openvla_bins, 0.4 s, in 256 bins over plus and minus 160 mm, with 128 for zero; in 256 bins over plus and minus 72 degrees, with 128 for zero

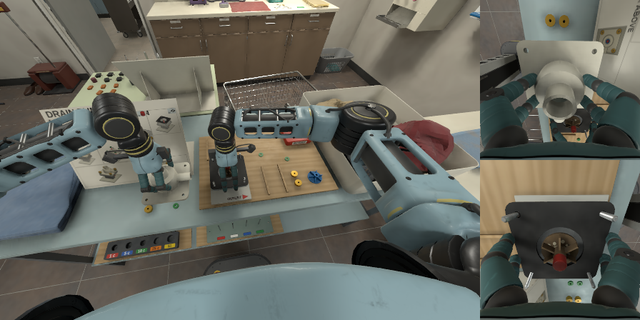R -43 38 581, 0 58 82, 15 81 -57, 112, tips 19 -72 128, 19 72 127, -19 72 128, -19 -72 127. L -226 50 473, 0 58 81, -15 -80 57, 60, tips 18 38 125, 19 -38 126, -19 -38 124, -19 38 124. Base. Head -9 54. Camera 585, 0 -58 -82

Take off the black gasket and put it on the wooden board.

127 121 118 128 128 128 255 128 128 128 128 129 128 128 128 128 128 128 128 128 128 128 128 128 128 101 128 128 128 128 128 128 128 128 128 128 128 128 128 128 128 128 128
